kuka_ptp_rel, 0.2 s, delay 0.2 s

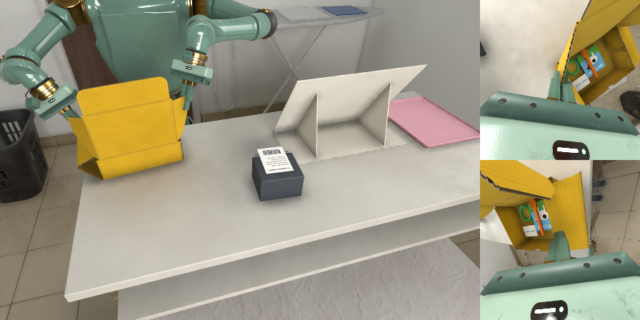R joints 70 34 -46 85 115 -110 64, 586 -170 912, 7 45 -89, 20 -88 -43, 0. L joints 94 41 -79 100 101 -82 51, 598 133 961, 37 -32 -87, -53 -85 9, 2. Torso joints 256. Base. Camera 1430 157 1400, -77 13 -62, 17 99 -1

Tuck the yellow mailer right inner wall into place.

R: PTP_REL {A1 -0.97, A2 0.42, A3 1.91, A4 -3.96, A5 2.69, A6 0.17, A7 -4.46}
L: GRIP(0.0)
